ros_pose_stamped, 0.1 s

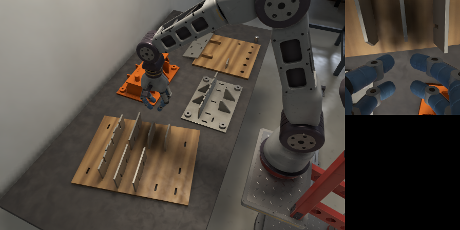R 789 36 147, -1 -1 -100, 99 12 -1, 17, tips 18 -17 147, 18 17 147, -18 17 147, -18 -17 146. Base. Camera 468 618 840, 26 -60 -75, -92 -40 0
pose: {position: {x: 0.7894, y: 0.0364, z: 0.1468}, orientation: {x: 0.664, y: 0.747, z: -0.004, w: 0.000}}
gripper: {position: 0.0175}
thumb: {thumb_x: 0.0182, thumb_y: -0.0165, thumb_z: 0.1467}
index: {index_x: 0.0184, index_y: 0.0169, index_z: 0.1468}
middle: {middle_x: -0.0184, middle_y: 0.0172, middle_z: 0.1469}
ring: {ring_x: -0.0184, ring_y: -0.0171, ring_z: 0.1463}
base: {forward: 0.0000, left: 0.0000, turn_left: 0.000}

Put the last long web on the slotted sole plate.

pose: {position: {x: 0.8195, y: 0.0855, z: 0.1438}, orientation: {x: 0.655, y: 0.756, z: 0.002, w: -0.002}}
thumb: {thumb_x: 0.0182, thumb_y: -0.0163, thumb_z: 0.1465}
index: {index_x: 0.0184, index_y: 0.0168, index_z: 0.1468}
middle: {middle_x: -0.0184, middle_y: 0.0170, middle_z: 0.1470}
ring: {ring_x: -0.0184, ring_y: -0.0169, ring_z: 0.1463}
base: {forward: 0.0000, left: -0.0002, turn_left: 0.000}
